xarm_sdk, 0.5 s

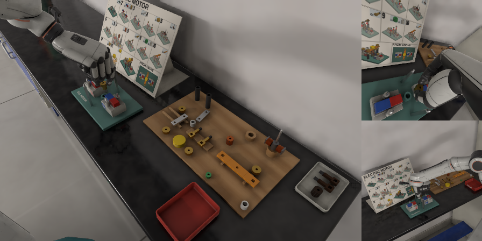R 644 39 100, 3 -5 -100, 40 -92 6, 7, tips 21 47 176, 23 85 177, 9 64 89, -15 61 80, -32 59 72. Base. Camera 185 -518 606, 60 33 -73, 47 -88 -1
arm.set_servo_cartesian([644.5, 39.0, 100.1, 176.8, -0.2, 23.4])
arm.set_gripper_position(42)
arm.move_thumb(21.5, 46.5, 176.0)
arm.move_index(22.8, 84.8, 177.2)
arm.move_middle(8.9, 64.2, 89.5)
arm.move_ring(-14.5, 61.3, 79.8)
arm.move_little(-31.7, 59.2, 72.2)
base.move(0.0, 0.0, 0.0)

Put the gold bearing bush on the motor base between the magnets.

arm.set_servo_cartesian([643.0, 51.8, 69.2, 177.6, -0.2, 23.6])
arm.set_gripper_position(0)
arm.move_thumb(22.8, 62.7, 171.4)
arm.move_index(24.8, 69.1, 172.0)
arm.move_middle(9.2, 63.7, 89.8)
arm.move_ring(-15.0, 60.7, 80.5)
arm.move_little(-30.8, 59.3, 72.5)
base.move(0.1, 0.1, 0.0)
